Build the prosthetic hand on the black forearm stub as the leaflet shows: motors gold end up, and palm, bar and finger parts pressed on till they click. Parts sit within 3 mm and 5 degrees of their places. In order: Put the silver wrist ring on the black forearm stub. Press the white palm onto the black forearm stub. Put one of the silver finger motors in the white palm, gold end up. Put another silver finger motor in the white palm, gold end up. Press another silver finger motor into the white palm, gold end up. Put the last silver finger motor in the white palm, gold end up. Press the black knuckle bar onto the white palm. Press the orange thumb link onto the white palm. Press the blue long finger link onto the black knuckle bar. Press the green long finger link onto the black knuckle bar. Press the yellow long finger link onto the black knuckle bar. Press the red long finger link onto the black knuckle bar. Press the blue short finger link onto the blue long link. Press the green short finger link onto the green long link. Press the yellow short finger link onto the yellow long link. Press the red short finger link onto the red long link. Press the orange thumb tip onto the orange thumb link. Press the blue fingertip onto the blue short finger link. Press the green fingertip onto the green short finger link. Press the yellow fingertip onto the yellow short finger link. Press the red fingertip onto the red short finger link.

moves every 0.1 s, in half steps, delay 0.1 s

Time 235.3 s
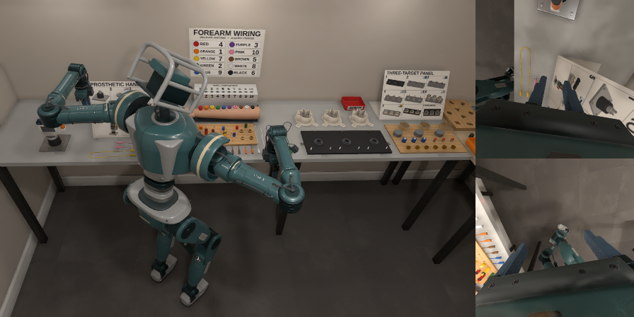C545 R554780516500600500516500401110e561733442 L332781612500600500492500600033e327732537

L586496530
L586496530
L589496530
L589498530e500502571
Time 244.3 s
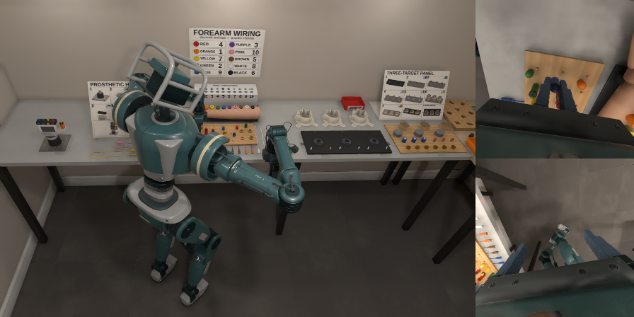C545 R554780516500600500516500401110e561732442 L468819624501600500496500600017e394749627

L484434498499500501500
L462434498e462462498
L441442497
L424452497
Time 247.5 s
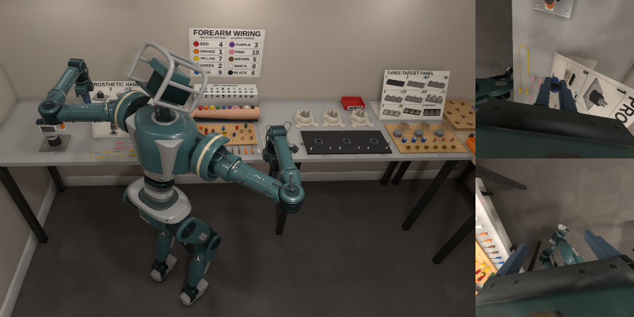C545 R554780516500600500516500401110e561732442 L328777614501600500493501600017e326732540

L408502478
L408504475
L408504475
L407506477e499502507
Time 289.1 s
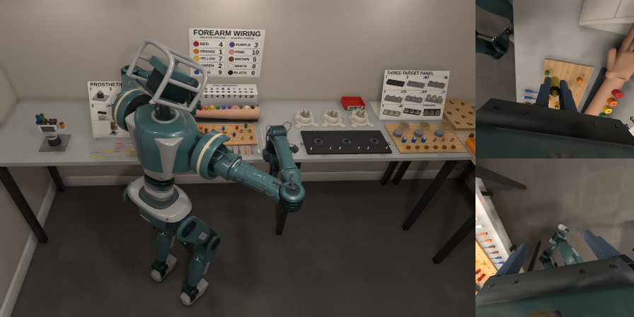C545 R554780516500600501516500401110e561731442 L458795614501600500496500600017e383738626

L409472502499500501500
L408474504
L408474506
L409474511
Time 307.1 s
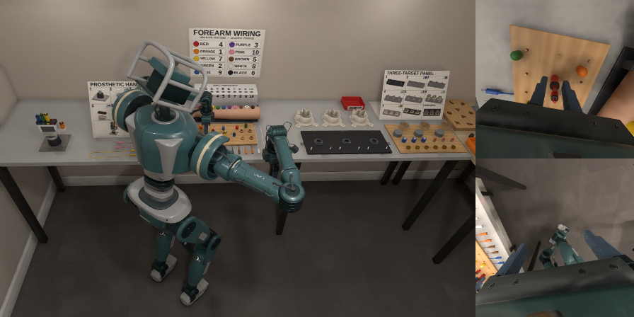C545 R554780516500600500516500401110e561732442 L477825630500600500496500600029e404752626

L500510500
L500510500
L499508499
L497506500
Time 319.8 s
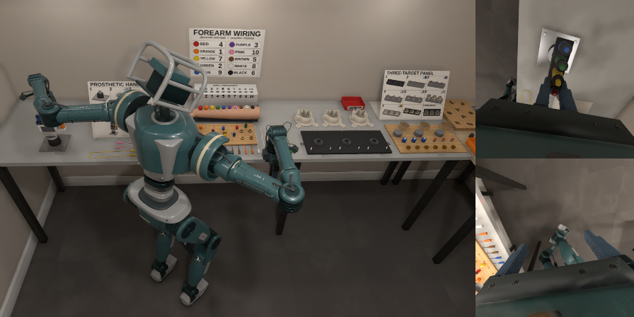C545 R554780516500600501516500401110e561732442 L286791600500600500491500600017e326733537

hold
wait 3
L500500503500500500515
L500500503500500500511
hold
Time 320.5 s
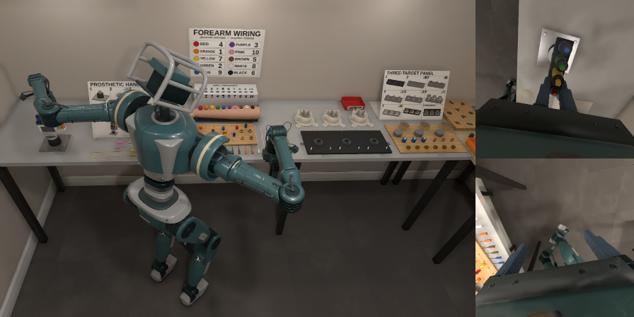C545 R554780516500600501516500401110e561732442 L286791600500600500491500600021e326733537

hold
hold
hold
L500494500
L500488500
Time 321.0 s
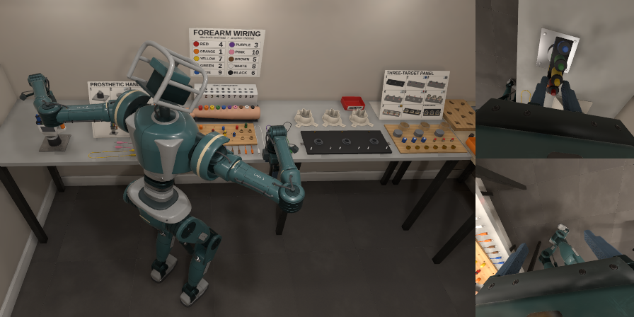C545 R554780516500600500516500401110e561732442 L286791600500600500491500600028e326733537

L500480500
L499476499
L500472500
L501472499
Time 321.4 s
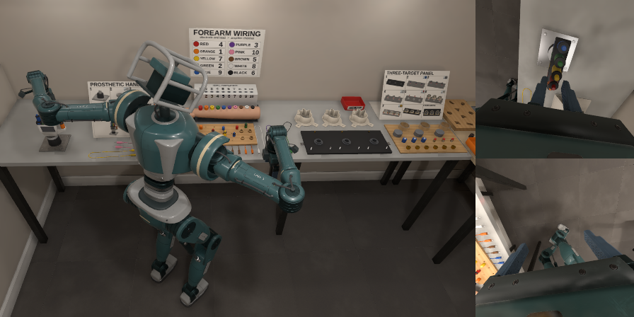C545 R554780516500600500516500401110e561732442 L286787600500600500491500600028e326731537

L500476500
L500480500
L501476501
L507468501
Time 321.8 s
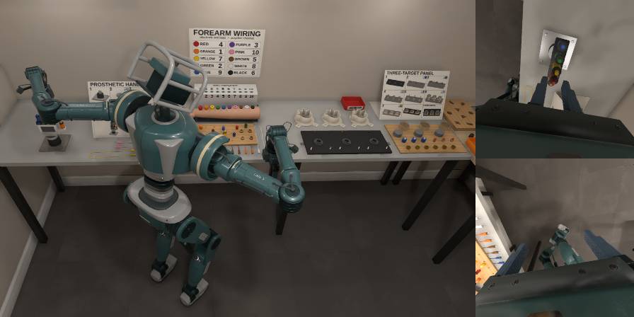C545 R554780516500600500516500401110e561732442 L286781600500600500491500600028e327728537

L527468507
L551474514e504496484
L575486519
L588494520
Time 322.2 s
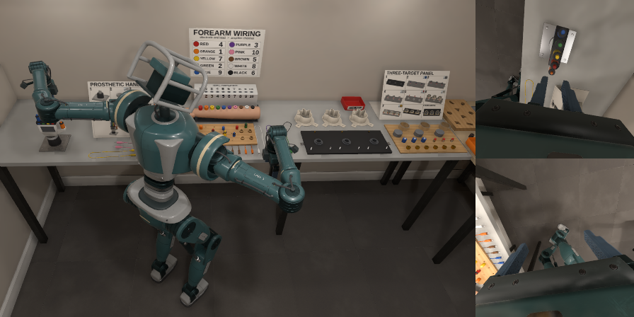C545 R554780516500600500516500401110e561732442 L294775602500600500491500600028e327726536

L592498522
L592498525501500499500
L590498526e499504504
L590500526
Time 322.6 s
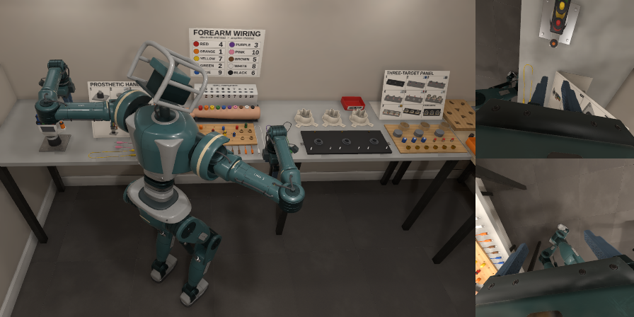C545 R554780516500600500516500401110e561732442 L313775607500600500491500600028e328725533

L592504527
L595506527
L593506529e494502534
L590506529
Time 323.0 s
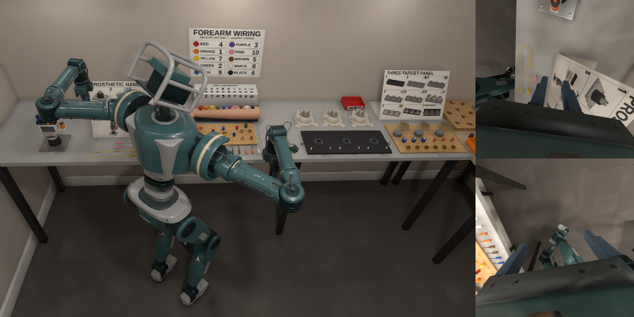C545 R554780516500600500516500401110e561732442 L333775613500600500491500600028e327725537

L587506529
L585508529e495500552
L586508530
L587506529
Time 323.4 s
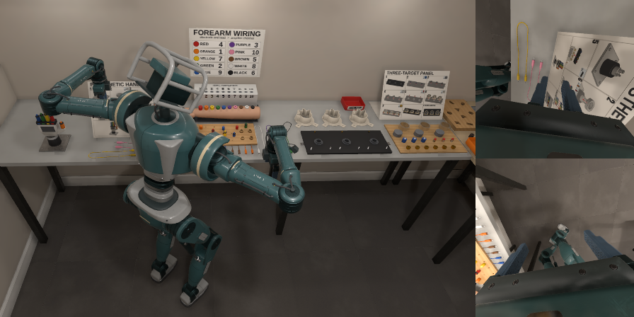C545 R554780516500600500516500401110e561732442 L352777619500600500491500600028e326725547

L590506526e501506569
L592506525
L593506523
L593504520
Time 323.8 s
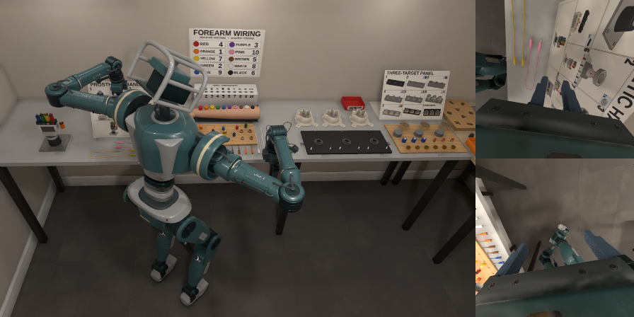C545 R554780516500600500516500401110e561731442 L371778624500600500491500600028e326726562

L595502513
L596504509
L595506505500502500500
L595506499
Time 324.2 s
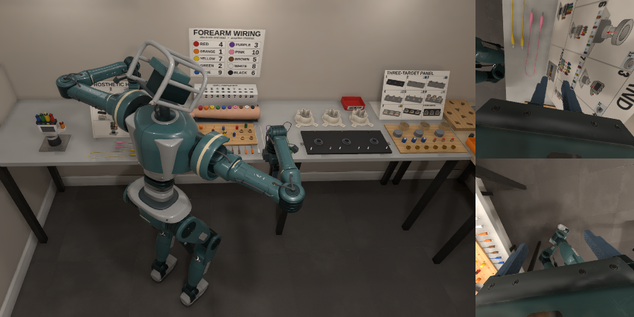C545 R554780516500600500516500401110e561732442 L392779627500600500491500600028e331727580

L593508495
L593508492501502499500
L595508494
L596510495
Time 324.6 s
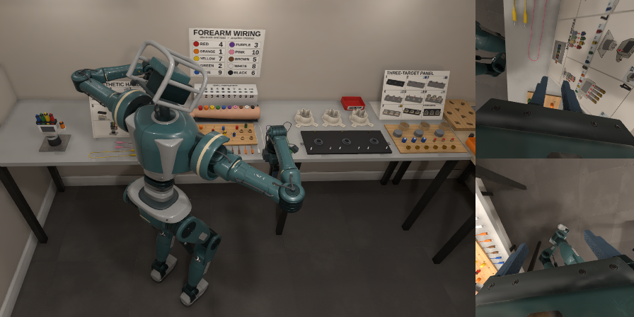C545 R554780516500600500516500401110e561732442 L412781626500600500493500600028e340730597

L595510496
L595510494499502499500
L596510492e584516563
L596510492500502500500
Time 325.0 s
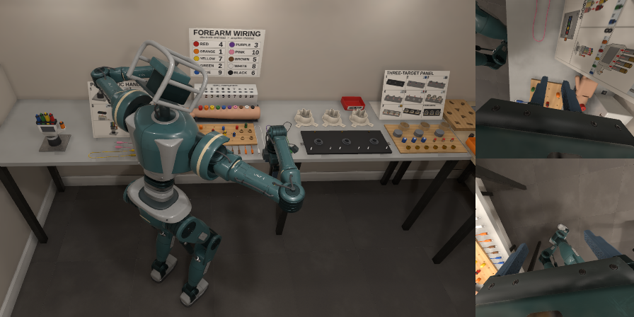C545 R554780516500600500516500401110e561732442 L432783624500600500494500600028e356735613

L595508494
L593508495
L592510496501502499500
L592514496
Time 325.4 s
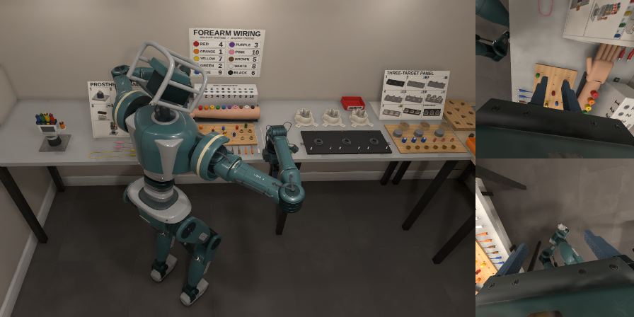C545 R554780516500600500516500401110e561732442 L453785623500600500494500600028e376738624

L592518496
L591522498
L589526499
L586532499
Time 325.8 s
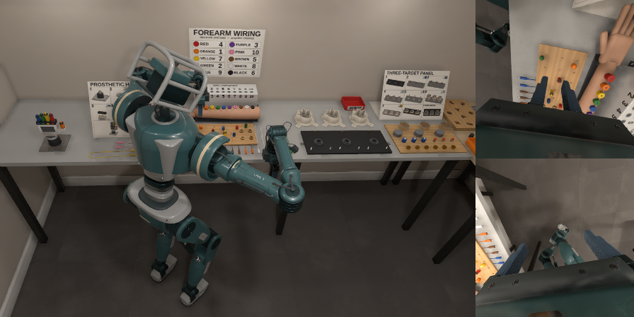C545 R554780516500600500516500401110e561732442 L472789622500600500495500600028e396742628

L583536502
L583538505
L582542506
L578546505
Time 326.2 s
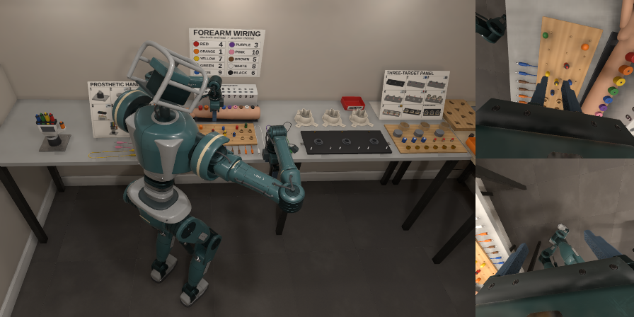C545 R554780516500600500516500401110e561732442 L490797623500600500495500600028e413745627

L559556503
L538564502
L518558502
L504544501
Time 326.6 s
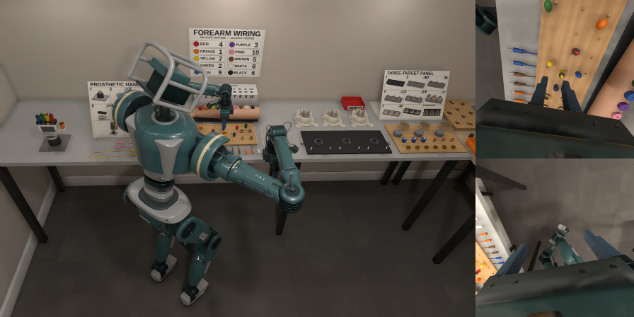C545 R554780516500600500516500401110e561732442 L502809623500600500495500600028e426750623

L501522501
hold
L500500500
hold
B501499500
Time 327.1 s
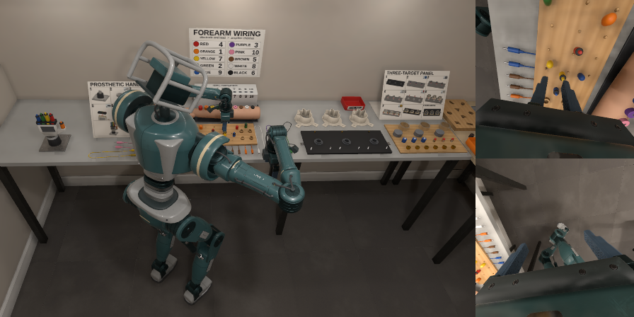C545 R554780516500600501516500401110e561732442 L502813623500600500495500600028e427752622

B508495499
B521488499
B531483498
B531482498
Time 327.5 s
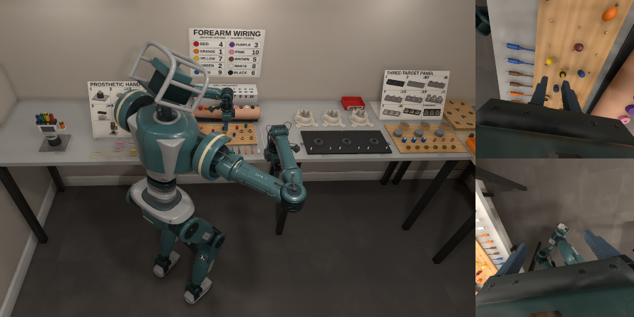C545 R557780517501600501516501401110e565732444 L506813624501600501495499600028e431752624

B521488499
hold
hold
hold
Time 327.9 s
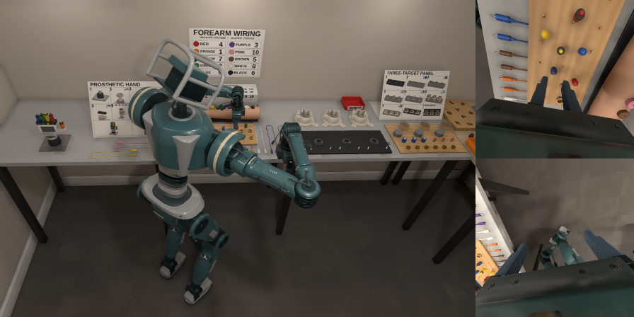C545 R569780522500600500515500401110e575732448 L517813629500600500496500600028e441752629

hold
hold
hold
hold
